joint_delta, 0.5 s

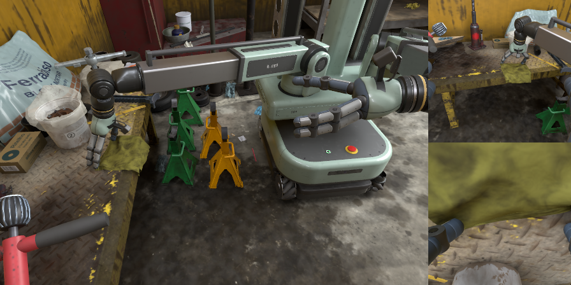R joints 68 97 271 -10 -84 -50, 290 -873 466, -7 -28 -96, 95 -31 1, 103, tips 0 -44 143, 12 77 145, -12 74 147. L joints -29 106 244 76 -81 19, 540 -369 760, -27 -95 -18, -96 28 0, 126, tips 0 75 145, 12 -74 147, -12 -74 147. Torso joints 106. Camera 916 -546 1024, -73 3 -68, 8 100 -4

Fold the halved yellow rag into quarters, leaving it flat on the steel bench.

R497522502494474498499t500500500i500498501m500499500
